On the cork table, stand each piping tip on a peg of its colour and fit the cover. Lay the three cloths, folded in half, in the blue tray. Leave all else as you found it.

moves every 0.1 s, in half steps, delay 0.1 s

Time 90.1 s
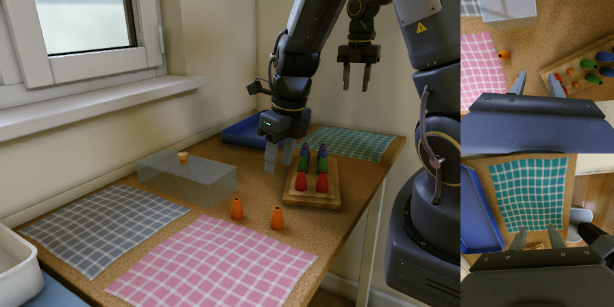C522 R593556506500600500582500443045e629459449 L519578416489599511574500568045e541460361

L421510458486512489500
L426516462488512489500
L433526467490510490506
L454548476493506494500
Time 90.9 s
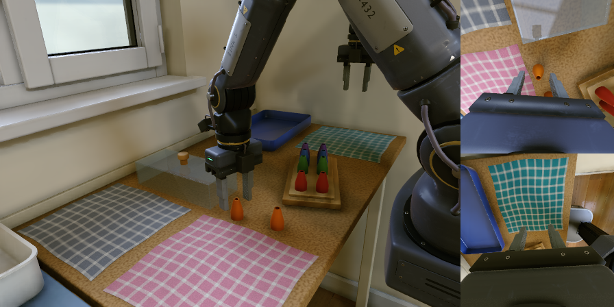C522 R592556506500600500582500443045e630459448 L498594406500600500580500560051e522471364

L502532498500500500507
L503514497
L502504498
hold
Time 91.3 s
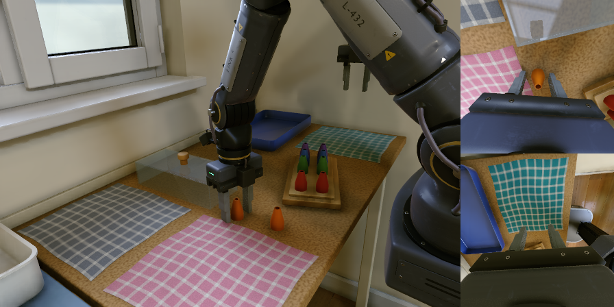C522 R593556506500600500582500443045e630459448 L499600406500600500580500560047e519475368

hold
hold
hold
L500498498500500500496
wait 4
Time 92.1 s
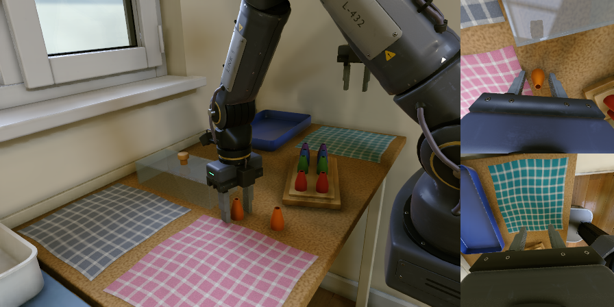C522 R593556506500600500582500443045e630459448 L499600406500600500580500560045e519475369

L502498498500500500496
hold
L502500498502500500496
hold
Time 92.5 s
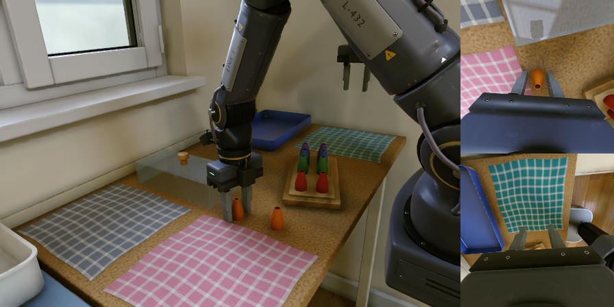C522 R593556506500600500582500443045e630459448 L499600406500600500580500560040e519475368

L500498498500500500496
hold
L500498500500500502496
hold
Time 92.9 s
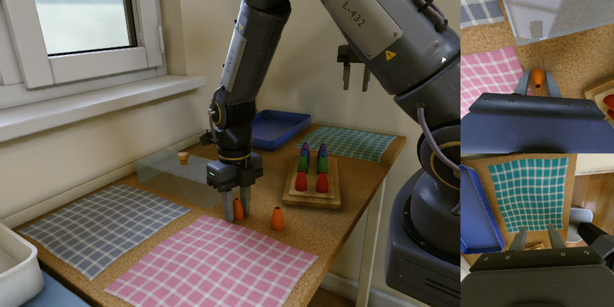C522 R593556506500600500582500443045e630459448 L499600406500600500580499560032e519475368

L502500498500500500496
hold
L502500498500500500496
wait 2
L500486498
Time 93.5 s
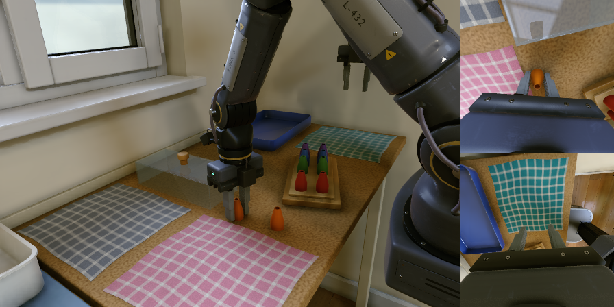C522 R593556506500600500582500443045e630459448 L499600406500600500580500560027e520475369

L502472498
L500452500
L500438500
L500422500
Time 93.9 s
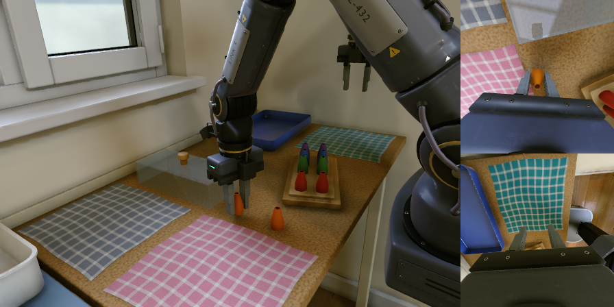C522 R593556506500600500582500443045e630459448 L499595406500600500580500560027e522472366

L508416502
L529432517500502500500
L552458536500504500500
L565480549498506500500
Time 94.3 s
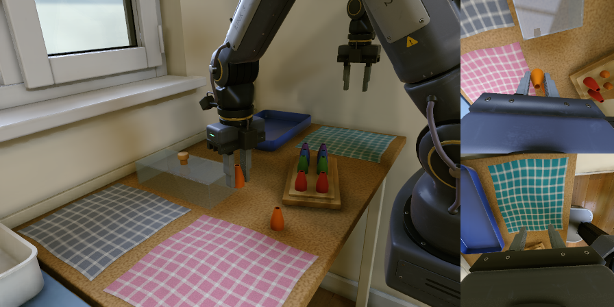C522 R593556506500600500582500443045e630459448 L501579407500600501580500560027e529466358

L572490554500508500500
L580500556500508498500
L586502557500508498500
L586502557500506500500
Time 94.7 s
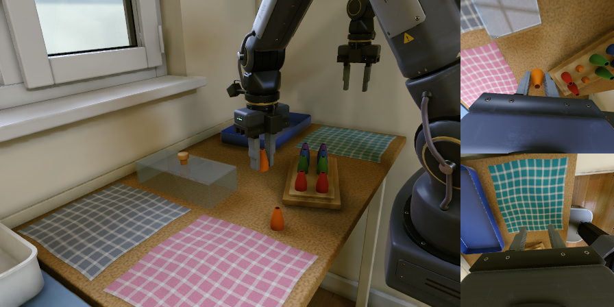C522 R592556506500600500582500443045e629459448 L513577417500600500583500556027e533464364

L584502557500506500500
L580508554502508500500
L570514546502508500500
L547530529
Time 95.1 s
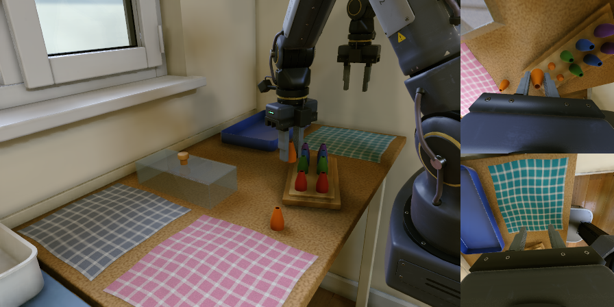C522 R593556506500600500582500443045e630459448 L532578430500600500586500551027e538465374

L522542513
L508546502
L502536500
L500518498
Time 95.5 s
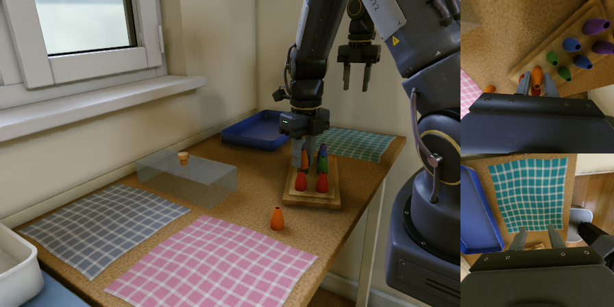C522 R593556506500600500582500443045e630459448 L539586435500600500587500550027e540469382

L500506498
hold
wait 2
L500502500
L498508500
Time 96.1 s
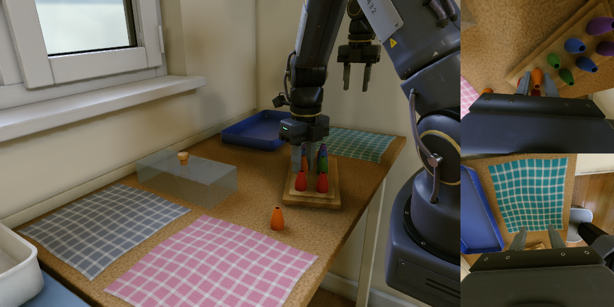C522 R593556506500600500582500443045e630459448 L539589435500600500587500550027e540470384

L498512498
L500512498
L500510498
L500508498
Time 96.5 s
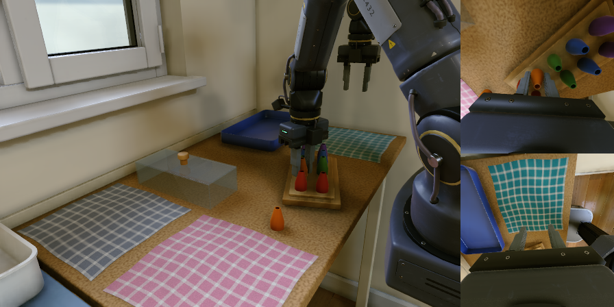C522 R593556506500600500582500443045e630459448 L539591435500600500587500550027e539471386

L500510498
L500510498
L500508500
L500506500
